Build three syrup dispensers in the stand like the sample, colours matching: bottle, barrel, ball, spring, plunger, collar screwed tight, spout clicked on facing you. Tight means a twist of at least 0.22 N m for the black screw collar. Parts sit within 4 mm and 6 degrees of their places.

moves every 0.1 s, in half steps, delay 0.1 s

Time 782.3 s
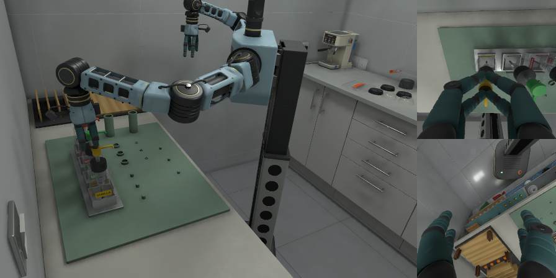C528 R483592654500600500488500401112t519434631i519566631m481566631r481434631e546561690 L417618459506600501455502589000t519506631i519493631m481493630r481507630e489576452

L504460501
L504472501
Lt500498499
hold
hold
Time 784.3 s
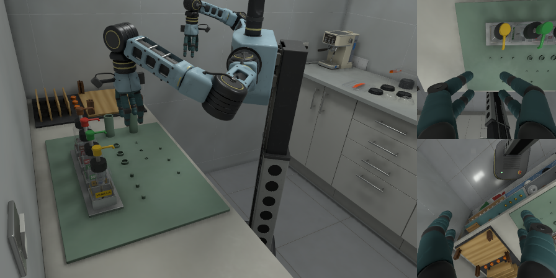C528 R483592654500600500488500401112t519434631i519566631m481566631r481434631e546560690 L450594462506600501455502589043t519530631i519470632m481470631r481530631e515567439

hold
hold
hold
hold
hold
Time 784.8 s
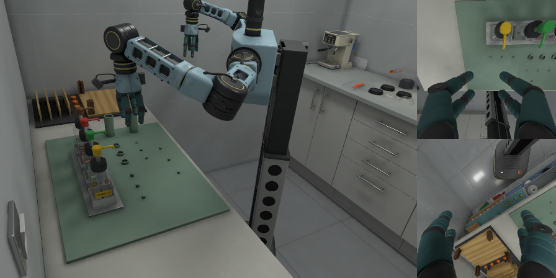C528 R483592654500600500488500401112t519434631i519566631m481566631r481434631e546560690 L450595462506600501455502589043t519529631i519471632m481471631r481529632e515567439

hold
hold
hold
hold
hold
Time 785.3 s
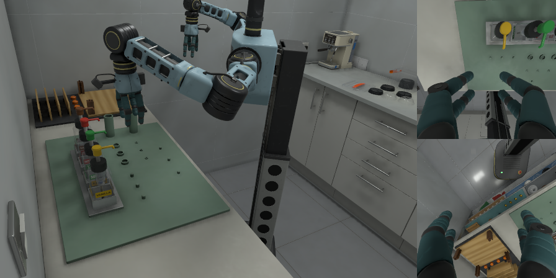C528 R483592654500600500488500401112t519434631i519566631m481566631r481434631e546560690 L450595462506600501455502589043t519529631i519471632m481471631r481529632e515567439

done
